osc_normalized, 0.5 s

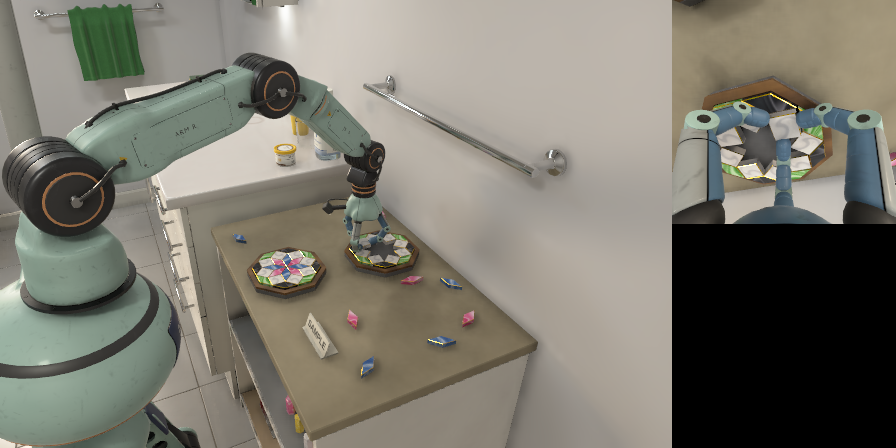R 603 202 25, 0 0 -100, 73 68 0, 33, tips 0 -26 132, 21 11 132, -21 11 132. Base. Camera 73 -761 732, 37 78 -51, 90 -43 -1

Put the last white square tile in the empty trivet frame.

[-0.025, 0.020, 0.004, 0.000, 0.000, -0.009, 0.75, 0.000, 0.000, 0.000, -0.008, -0.009, -0.003, 0.006, -0.007, -0.003, 0.000, 0.000, 0.000]
